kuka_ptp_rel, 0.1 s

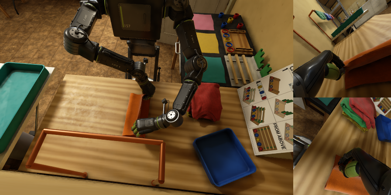R joints 92 2 -116 93 88 -50 11, 365 78 55, -7 -37 -93, 14 91 -38, 0, tips 15 45 122, 23 56 125, 4 58 124, -13 52 122, -28 53 109. L joints 61 24 -68 50 123 -56 -81, 596 73 57, 8 -36 -93, -18 91 -37, 0, tips 15 -45 122, 19 -59 126, 4 -56 124, -12 -52 122, -28 -54 109. Torso joints 442. Base. Camera 850 145 812, -51 -6 -86, -11 99 0

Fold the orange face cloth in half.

R: SET_thumb({thumb_x 0.6, thumb_y 1.3, thumb_z 0.2})
R: SET_middle({middle_x 0.3, middle_y -1.6, middle_z -0.1})
